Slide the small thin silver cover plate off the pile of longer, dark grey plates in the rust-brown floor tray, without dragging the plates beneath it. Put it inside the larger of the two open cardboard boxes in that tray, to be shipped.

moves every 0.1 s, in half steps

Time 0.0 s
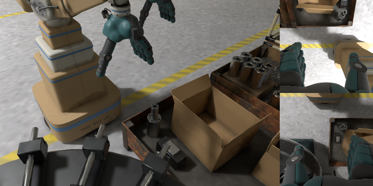C542 R487607413500600500580500560156t500404681i543593684m514593684r486593684l457593684e417567450 L521612523499600500420500440156t500597680i543407683m514407683r486407683l457407683e511559604

R496496500 L498496502t500499500i500501500m500501500r500501500l500501500
R494498496500500498500 L504496492496500496500t500494500i500506500m500506500r500506500l500506500
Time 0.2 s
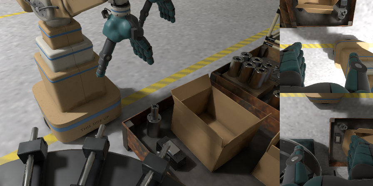C542 R487607413500600500580500560156t500404681i543593684m514593684r486593684l457593684e417567450 L521612522500600500420500440156t500596680i543407684m514407684r486407684l457407684e511559604

R490502492498500494500 L515498477492500490500t500488500i500512500m500512500r500512500l500512500
R483506487498500492500 L522500465487500489500t500488500i500512500m500512500r500512500l500512500
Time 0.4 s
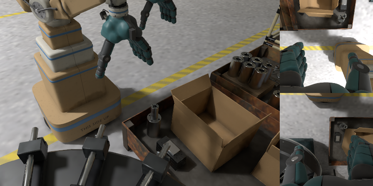C542 R486607412503600499580498560156t500404681i543593684m514593684r486593684l457593684e416569450 L523613519504600496420500440149t500589681i543415684m514415684r486415684l457415684e511560603

R479508485498502494500 L526500457483500489500t500490500i500511500m500511500r500511500l500511500
R479508483496502494500 L526500451481500487500t500490499i500511500m500511500r500511500l500511500
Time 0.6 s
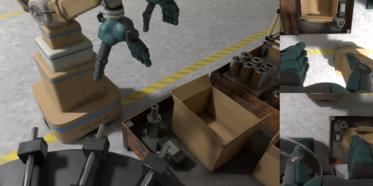C542 R484609410505600498580497559156t500404681i543593684m514593684r486593684l457593684e414571450 L527613514508599489420500440136t500584681i543421684m514421684r486421684l457421684e510563601

R477510481496500492500 L526500447481498485500t500490500i500511500m500511500r500511500l500511500
R475510479496500492500 L527500439483498487500t500490500i500511500m500511500r500511500l500511500
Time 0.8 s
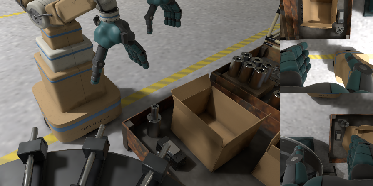C542 R481610408508600497580495560156t500404681i543593684m514593684r486593684l457593684e411575450 L530614508513598483420500440124t500578681i543428684m514428684r486428684l457428684e508568599

R473510479496500492500 L529500431483500487500t500490500i500511500m500511500r500511500l500511500
R469510479496500492500 L527500425483500487500t500490500i500511500m500511500r500511500l500511500
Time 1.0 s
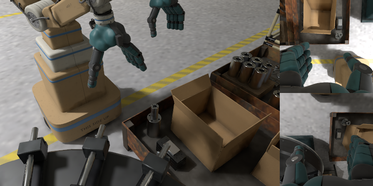C542 R479612405511599495580494560156t500404681i543593684m514593684r486593684l457593684e408578450 L534614499517596477420500440113t500573681i543434684m514434684r486434684l457434684e506574593

R465510478494502492500 L522502421483500487500t500490500i500511500m500511500r500511500l500511500
R461510478492502492500 L520502415485500487500t500490500i500504500m500504500r500504500l500504500
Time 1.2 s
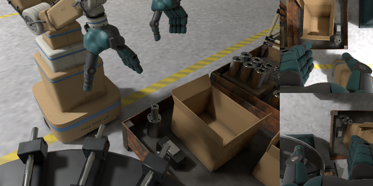C542 R475613402514599492580493559156t500404681i543593684m514593684r486593684l457593684e405581451 L536615490521594472420499440102t500568681i543441684m514441684r486441684l457441684e504582585

R459510480492500492500 L520500411487500489500t500490500i500504500m500504500r500504500l500504500
R455510480492500492500 L516498407488500491500t500498500i500501500m500501500r500501500l500501500
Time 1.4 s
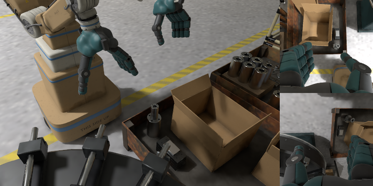C542 R470614400518598489580492560156t500404681i543593684m514593684r486593684l457593684e401585452 L539615480524592468420499440096t500563681i543442684m514442684r486442684l457442684e500588575

R451510480492502492500 L512498403490498490500t500490500i500506500m500506500r500506500l500506500
R449508482492502494500 L505498402492498492500t500498500i500502500m500502500r500502500l500502500
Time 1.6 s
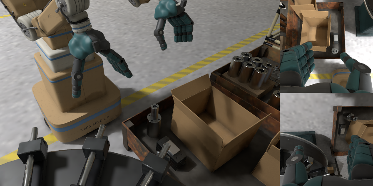C542 R465616398521597486580491559156t500404681i543593684m514593684r486593684l457593684e396589453 L540615469526590465420499440091t500561681i543444684m514444684r486444684l457444684e497593564

R449506484490502494500 L501496400494500494500t500493500i500503500m500503500r500503500l500503500
R449504486490500494500 L501496400496500494500t500484498i500506499m500506499r500506499l500506499
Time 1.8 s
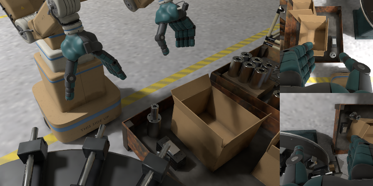C542 R460616396523596482580492559156t500404681i543593684m514593684r486593684l457593684e391593455 L541616458527589463420500440088t500559681i543445684m514445684r486445684l457445684e493595552

R447504486490500496500 L500496404t500500499i500499500m500499500r500499500l500499500
R447500486490502496500 L496496406i500498500m500498500r500498500l500498500
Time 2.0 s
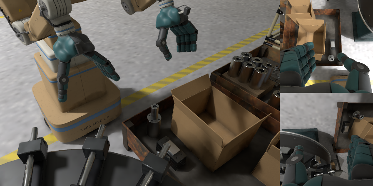C542 R454617394525594478580493560156t500404681i543593684m514593684r486593684l457593684e387596457 L541616447528589463420500440081t500553680i543447684m514447684r486447684l457447684e491595541

R449498490490502496500 L494496408t500507500
R450498492490500496500 L490494412
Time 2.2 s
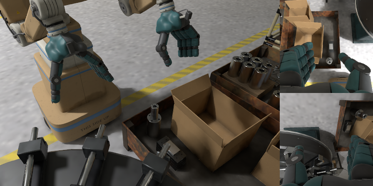C542 R449617393526593475580494559156t500404681i543593684m514593684r486593684l457593684e382598459 L541616437528589463420500440087t500558680i543444684m514444684r486444684l457444684e489593530

R452498492490500498500 L488494418500500500500
R456496494490500498500 L486494425502500502500
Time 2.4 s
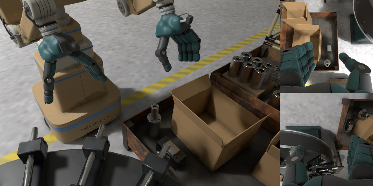C542 R444617392527592471580495560156t500404681i543593684m514593684r486593684l457593684e378601460 L540616428527589464420500440089t500559680i543444684m514444684r486444684l457444684e487590522

R458496498490500498500 L487494431502500502500
R460496500492500498500 L487494441502498502500
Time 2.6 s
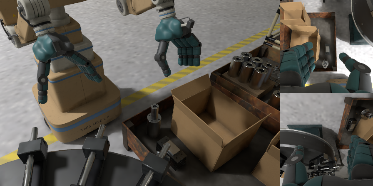C542 R439617392528590468580497560156t500404681i543593684m514593684r486593684l457593684e374602463 L538616420526590465420500440089t500559680i543444684m514444684r486444684l457444684e487586515

R464494500492500500500 L488492449502498502500
R468492499492500500500 L488492455502500502500
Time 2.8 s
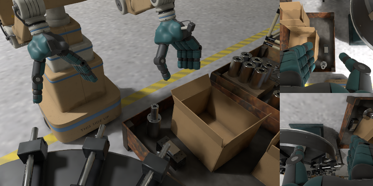C542 R435616391528589465580499560156t500404681i543593684m514593684r486593684l457593684e371604464 L537615415525591466420500439089t500559680i543444684m514444684r486444684l457444684e486583509

R470492501494500500500 L488494461504500502500
R478494501496500500500 L491496474
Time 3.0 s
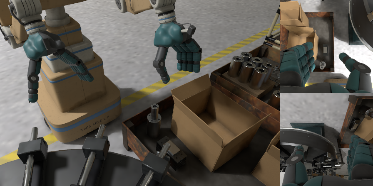C542 R432615391528589463580500560156t500404681i543593684m514593684r486593684l457593684e368605465 L536615411525592468420500439089t500559680i543444684m514444684r486444684l457444684e486579504

hold
L498496502
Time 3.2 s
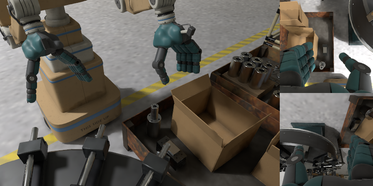C542 R432616391528588463580500560156t500404681i543593684m514593684r486593684l457593684e367605466 L536615410525592468420500439089t500559680i543444684m514444684r486444684l457444684e486579503

L500496502
hold
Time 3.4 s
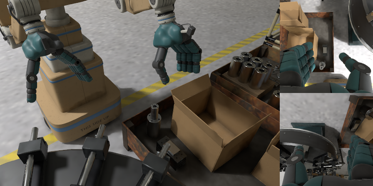C542 R432616391528588463580500560156t500404681i543593684m514593684r486593684l457593684e368605465 L536615410525591468420500439089t500559680i543444684m514444684r486444684l457444684e486579503

hold
hold
R500494504 L498492504
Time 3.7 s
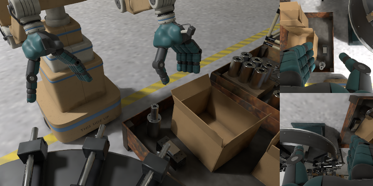C542 R432616391528588463580500560156t500404681i543593684m514593684r486593684l457593684e368605465 L536615410525591468420500439089t500559680i543444684m514444684r486444684l457444684e486579503

hold
hold
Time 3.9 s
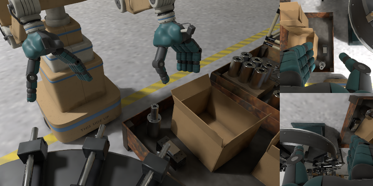C542 R432615391528588463580500560156t500404681i543593684m514593684r486593684l457593684e368605466 L536615410525591468420500439089t500559680i543444684m514444684r486444684l457444684e486579503

hold
hold
R498502502 L498502500
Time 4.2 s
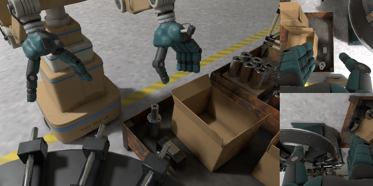C542 R432615391528588463580500560156t500404681i543593684m514593684r486593684l457593684e368605466 L536615410525591468420500439089t500559680i543444684m514444684r486444684l457444684e486579503

R498510502e500512494 L498510500e504506494
R498518502e500522492 L498520502e506518494
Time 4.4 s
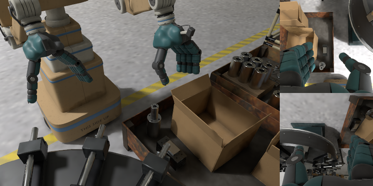C542 R432617392528589463580500560156t500404681i543593684m514593684r486593684l457593684e368606466 L536617410525591468420500439089t500559680i543444684m514444684r486444684l457444684e485580503

R498524500e502528490 L498526502e506526494
R500528500e502534492 L500528502e506532494
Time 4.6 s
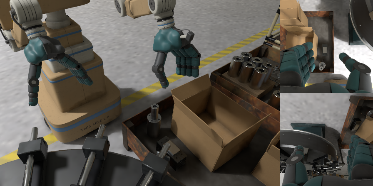C542 R432621391528588463580500560156t500404681i543593684m514593684r486593684l457593684e368609466 L536621410525591468420500439089t500559680i543444684m514444684r486444684l457444684e486583503

R498538502e502540494 L498536502e506538494
R498544502e500542496 L498544502e506542494
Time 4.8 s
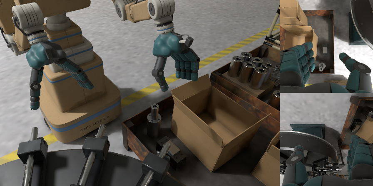C542 R431626391528589463580500560156t500404681i543593684m514593684r486593684l457593684e368614466 L536626410525591468420500439089t500559680i543444684m514444684r486444684l457444684e486588503

R498548502e500542498 L498550502e504542496
R500542502e502542496 L498542502500500500500e506540494
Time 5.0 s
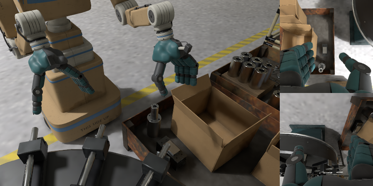C542 R431631391528589463580500560156t500404681i543593684m514593684r486593684l457593684e367619466 L536632410525592468420500439089t500559680i543444684m514444684r486444684l457444684e486594503

R500540502e502542492 L498538502e508540494
R500536502e502542490 L498536502e508540494
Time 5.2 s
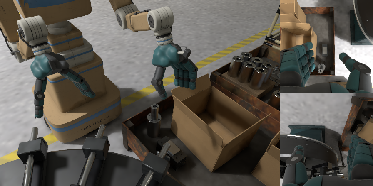C542 R432636391528589463580500560156t500404681i543593684m514593684r486593684l457593684e367623466 L536636410525592468420500439089t500559680i543444684m514444684r486444684l457444684e486599503

R498538502e502542490 L498538502e508542494
R498538502e502542490 L500536500e508542492
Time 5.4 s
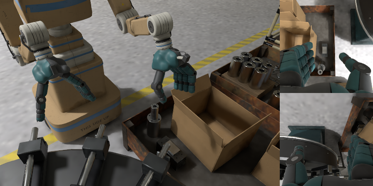C542 R431641392528589463580500560156t500404681i543593684m514593684r486593684l457593684e367628466 L536641410525592468420500439089t500559680i543444684m514444684r486444684l457444684e486605503

R498536502e503542488 L498536502e508542492
R500536502e503542488 L498538502e508542494
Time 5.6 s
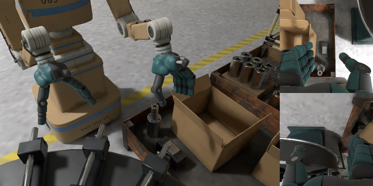C542 R431645392528589463580500560156t500404681i543593684m514593684r486593684l457593684e368633466 L535645410525592468420500439089t500559680i543444684m514444684r486444684l457444684e487610503

R500540502e502542490 L500538500500500500500e508542494
R498540500e502542490 L500538502e508542492
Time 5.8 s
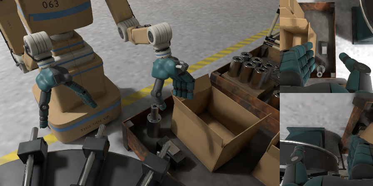C542 R431650392528589463580500560156t500404681i543593684m514593684r486593684l457593684e368638466 L536650410524592468420500439089t500559680i543444684m514444684r486444684l457444684e487616503

R498536500500500500500e501542488 L498536502e508542494
R500538502e504542490 L498538502e508544494
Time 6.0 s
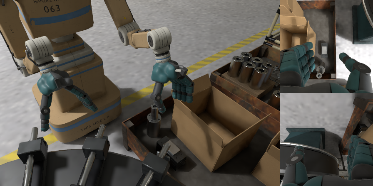C542 R431654391528589463580500560156t500404681i543593684m514593684r486593684l457593684e367643465 L536654410524592468420500439089t500559680i543444684m514444684r486444684l457444684e488621502

R500538502e504542490 L498538502e508544494
R500536502e504542490 L500538502e508544494
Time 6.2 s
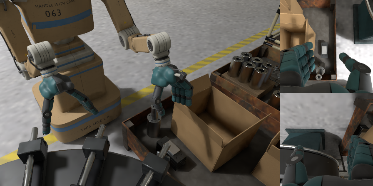C542 R431659392528589463580500560156t500404681i543593684m514593684r486593684l457593684e368648465 L535659410524592468420500439089t500559680i543444684m514444684r486444684l457444684e488627502

R500534502e503542488 L500534500e510542494
R498538502e502542490 L498538502e508544494
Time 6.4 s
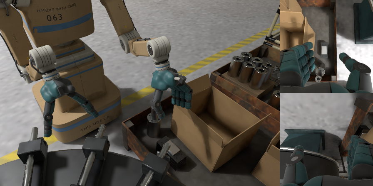C542 R431663392528589463580500560156t500404681i543593684m514593684r486593684l457593684e368653464 L536664410524592468420500439089t500559680i543444684m514444684r486444684l457444684e489632502

R498538502e502542490 L498536502e508544494
R500540502e502542492 L500538502e508544494
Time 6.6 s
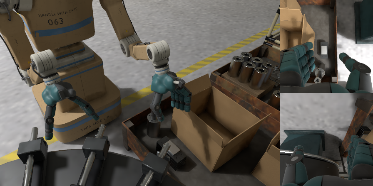C542 R431668392528589463580500560156t500404681i543593684m514593684r486593684l457593684e368658464 L536668411524592468420500439089t500559680i543444684m514444684r486444684l457444684e489638502

R500538500e504542490 L500536500e510544494
R500538500e503544488 L498538500e508544494
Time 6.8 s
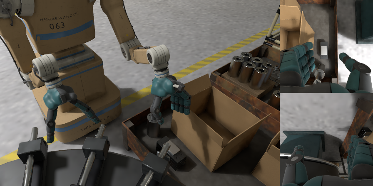C542 R431673391528589463580500560156t500404681i543593684m514593684r486593684l457593684e368662464 L536673410524592468420500439089t500559680i543444684m514444684r486444684l457444684e490643502

R498538502e502544490 L498538500e508546494
R498538502e502544490 L498538502e508546494
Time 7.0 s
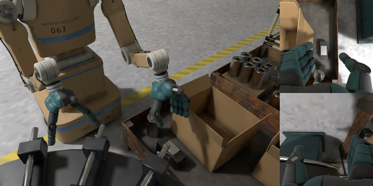C542 R431677392528589463580500560156t500404681i543593684m514593684r486593684l457593684e368667464 L535678410524592468420500439089t500559680i543444684m514444684r486444684l457444684e490649501

R500536502e503544488 L498536502e510546494
R500538500e503544488 L500536500e510546494
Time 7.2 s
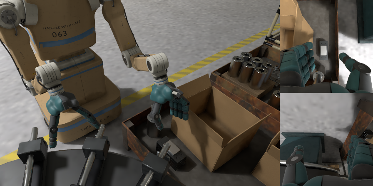C542 R431682392528589463580500560156t500404681i543593684m514593684r486593684l457593684e368672463 L535682410524592468420500439089t500559680i543444684m514444684r486444684l457444684e491654501

R500540500e502544490 L500538500e510546494
R500536502e502544490 L500536502e510546494
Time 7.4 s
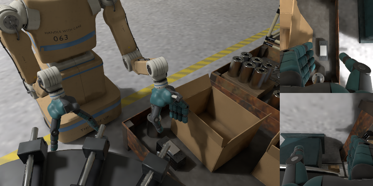C542 R431686392528589463580500560156t500404681i543593684m514593684r486593684l457593684e368678463 L535687410524592468420500439089t500559680i543444684m514444684r486444684l457444684e491660500

R498536502e502544490 L500536502e510546494
R498536500e501544488 L500536500e510546494
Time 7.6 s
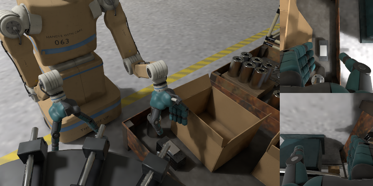C542 R431691392528589463580500560156t500404681i543593684m514593684r486593684l457593684e368683462 L536691410524592468421500439089t500559680i543444684m514444684r486444684l457444684e492665500

R500536500e503544488 L498536500e508546494
R502534500e503544488 L498532500e510546494
